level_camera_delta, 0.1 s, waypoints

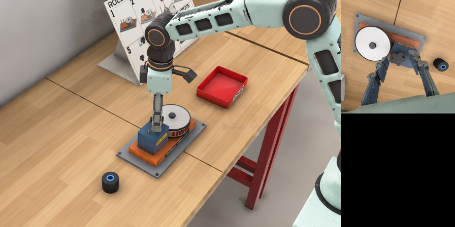R 21 901 969, 0 100 0, -2 0 -100, 56. Base. Camera 1890, 4 67 74, 100 -7 0

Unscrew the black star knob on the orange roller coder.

R499500500500573500500 B500500500
